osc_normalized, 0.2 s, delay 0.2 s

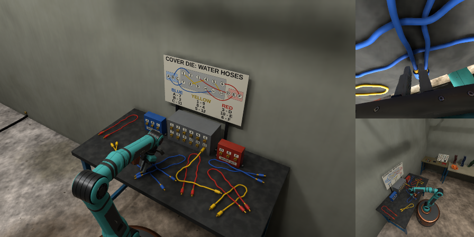R 380 -21 28, -34 28 -90, -65 -76 0, 16. Base. Camera -718 -495 1220, 80 19 -57, 22 -97 0

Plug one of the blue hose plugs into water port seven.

[0.000, 0.000, 0.000, 0.000, 0.000, 0.000, 0.72, 0.000, 0.000, 0.000]
